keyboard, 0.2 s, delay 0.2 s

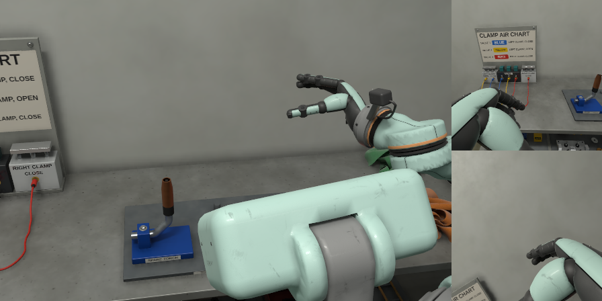R 119 325 695, -95 11 28, 26 -14 95, 81, tips 13 -10 103, 18 89 104, 3 89 105. L -367 504 444, 56 74 36, 54 -1 -84, 61, tips 13 11 103, 13 -89 104, 5 -37 64. Base. Camera 805, 1 52 85, 100 -1 0

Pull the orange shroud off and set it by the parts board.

R> r1 s3 L> s3 B 10 -3 -1.4
